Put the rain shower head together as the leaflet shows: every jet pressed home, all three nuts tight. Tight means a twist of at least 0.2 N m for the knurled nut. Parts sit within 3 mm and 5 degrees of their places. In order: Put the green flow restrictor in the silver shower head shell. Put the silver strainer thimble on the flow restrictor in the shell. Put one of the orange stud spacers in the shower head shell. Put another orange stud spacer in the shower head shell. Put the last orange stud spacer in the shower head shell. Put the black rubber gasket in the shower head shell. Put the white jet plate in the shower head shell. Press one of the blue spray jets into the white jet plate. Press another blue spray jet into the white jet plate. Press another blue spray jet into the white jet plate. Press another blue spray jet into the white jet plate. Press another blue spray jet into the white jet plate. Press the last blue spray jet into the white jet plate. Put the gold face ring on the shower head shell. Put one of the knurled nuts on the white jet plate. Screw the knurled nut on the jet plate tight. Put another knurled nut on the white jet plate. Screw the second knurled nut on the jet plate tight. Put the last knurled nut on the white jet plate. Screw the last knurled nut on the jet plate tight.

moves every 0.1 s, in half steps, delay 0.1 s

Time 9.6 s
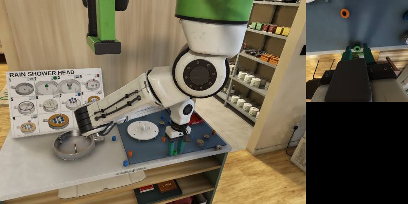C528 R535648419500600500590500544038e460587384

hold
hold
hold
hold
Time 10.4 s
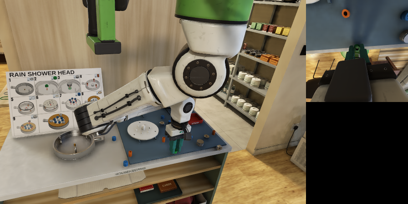C528 R535642419500600500590500544020e458585384

R428444502
R409462502
R398478504
R393490505
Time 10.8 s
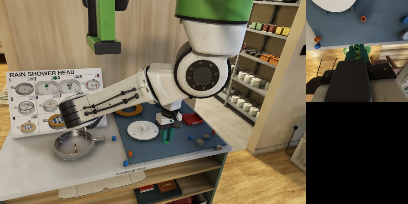C528 R518632419500600500590500544020e448573372

R392496504
R394500503
R394500503501500502500
R395500504
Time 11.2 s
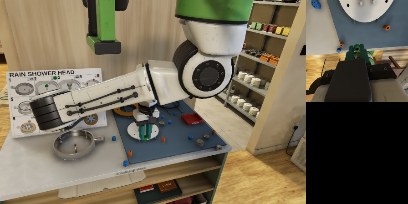C528 R496631420500600500590500543020e442563355

R395498504e491460450
R392500504
R392500504
R394500503
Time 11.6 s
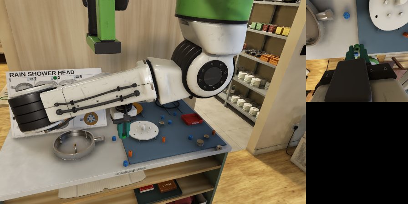C528 R473631421500600500590500543020e441556345

R395498504
R394498503e497478487
R393502505
R395506504
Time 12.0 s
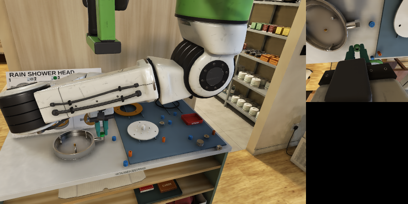C528 R450631421500600500590500543020e441553341

R399516503
R408530504
R429540504
R459544501
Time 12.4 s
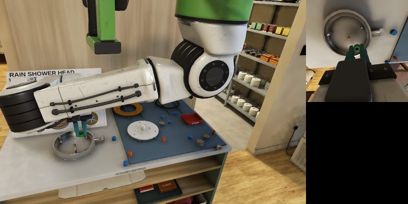C528 R429636422500600500590500544020e441556344

R482538500e502514511
R496520501
R498504501
hold
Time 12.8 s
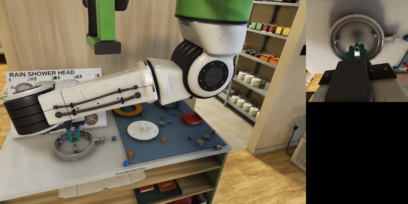C528 R425642422500600500590500544020e441558345

hold
R500508500500502500500
R497518500499504498500
R498520501
R500514500
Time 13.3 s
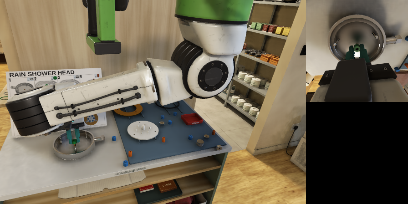C528 R425645422501600500591500542020e442559346

R502512499
R500514500
R500514500
R500510500
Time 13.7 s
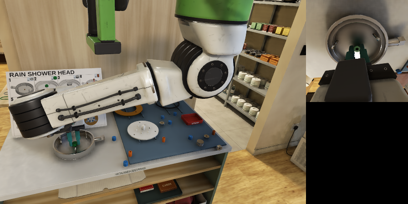C528 R425648422501600500591500542020e442561347

hold
R500502500
hold
hold
R500502500500500500528
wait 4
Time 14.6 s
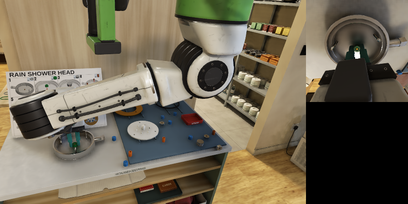C528 R425648422501600500591500542020e442561347

hold
hold
hold
hold
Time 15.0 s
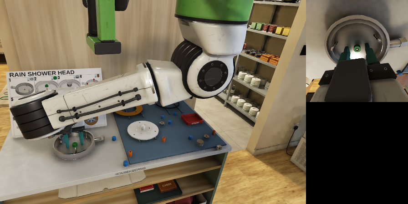C528 R425649422501600500591500542048e442562347

hold
R500482500
R500454500
R517432501
R548430503e490456485
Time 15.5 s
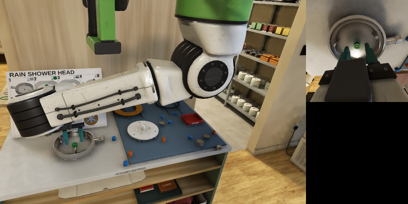C528 R426641422500600500591500542048e441558345

R579444508
R599466510
R609484509500500500500
R611494509e499504517
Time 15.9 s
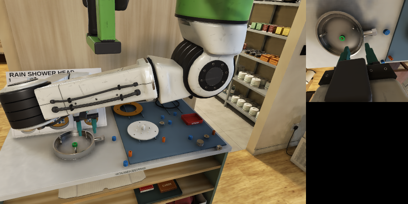C528 R442632424500600500591500542048e440553344

R613498511
R611500512
R613500511
R613500511
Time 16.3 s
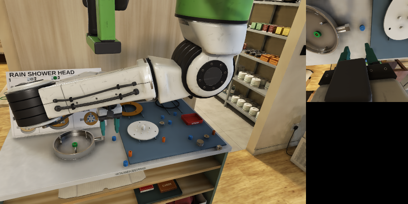C528 R466632427500600500591500542048e440556349

R613500511e505522557
R611498509e508522567
R611500509e513530573
R611500512e520536578
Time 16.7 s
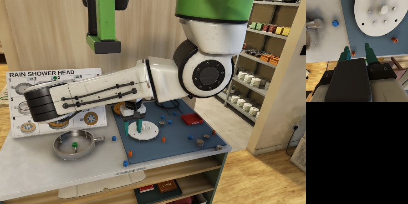C528 R493632429500600500591500542048e442563365

R611498512e528538584
R613498511e535540589
R611500509e543540592
R613500511e552540593
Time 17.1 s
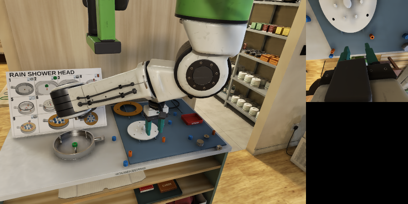C528 R517632431500600500591500542048e449571383

R613500511e562540592
R611500509e569538591
R610500510
R611502512
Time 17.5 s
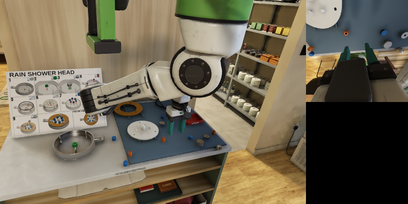C528 R540632434500600500591500542048e464579403

R610506510
R603512508e588526564
R586520507e573520548
R561526506
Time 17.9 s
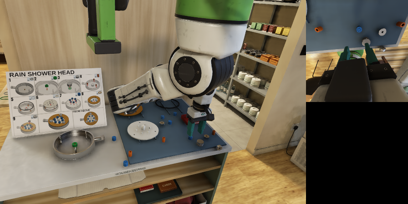C528 R562635436500600500591501542048e482585417

R532524504
R511512501
hold
hold
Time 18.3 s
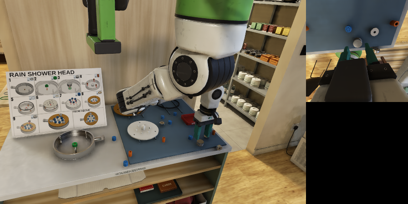C528 R566638436500600500591500542048e486587418

R501522502
R503544503
R503550503
R501538502
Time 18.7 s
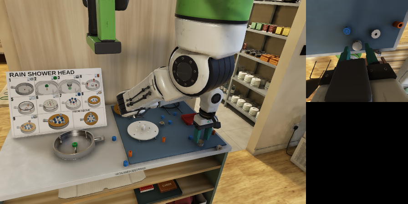C528 R567645437500600500591500542048e486590416

R502522499
hold
R500500500
hold
R500500500500500500478
hold
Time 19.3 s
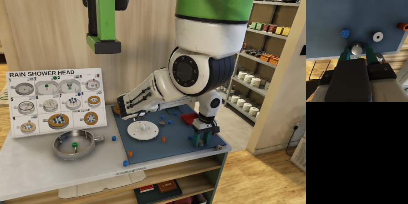C528 R567648437500600500591500542048e486591415

hold
hold
hold
hold
hold
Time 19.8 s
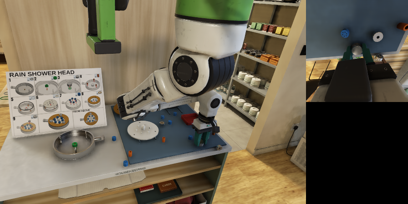C528 R567648437500600500591500542031e486591415

hold
R500494500
R497468500e495484512
R490442498e488474516
R462432496
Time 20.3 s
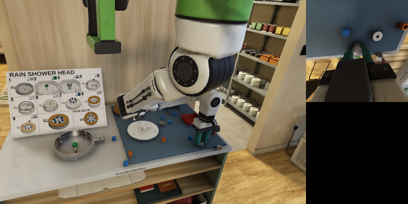C528 R566644437500600500591500542031e485588417

R428438494
R404456491
R394478488e411466437
R389492488e412464426
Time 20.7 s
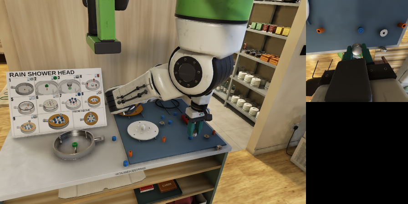C528 R550633435500600500591499542031e469581408

R386496488e416464416
R389498488e422464411
R387500489e431462409
R387500489e440460407
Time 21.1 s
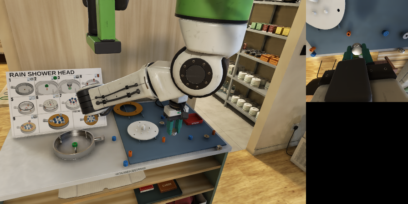C528 R529632433500600500591500542031e456575394

R387500489e450460406
R387500489e458458409
R387500489e466460413
R389498488e475462416
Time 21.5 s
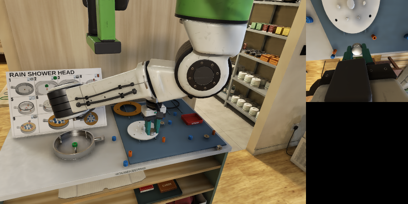C528 R502632430500600500591500542031e444565369

R389498488e481464424
R387500489e486466432
R387500489
R389498488
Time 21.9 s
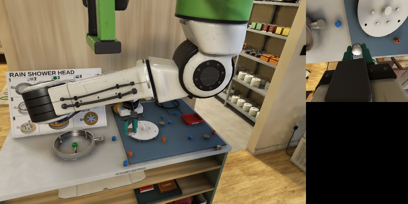C528 R478632428500600500591500542031e441558354

R387498489
R387500489e497476463
R387500489
R387502489
